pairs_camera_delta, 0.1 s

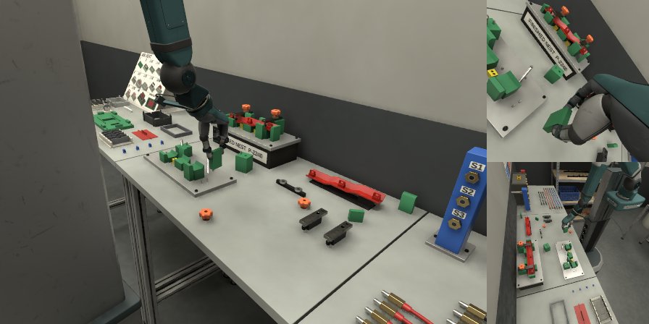R -72 -28 822, 3 93 37, 63 -30 72, 17, tips 15 24 124, 15 67 125, 7 45 63. Base. Camera 445, 3 -91 -42

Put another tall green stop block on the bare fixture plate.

position x=+1 y=+0 z=-1 grip=-15 thumb thumb_x=+1 thumb_y=+17 thumb_z=-4 index index_x=+2 index_y=-17 index_z=-5 middle middle_x=+0 middle_y=+0 middle_z=+0 | base forward=+53 left=-1 turn_left=-3.5
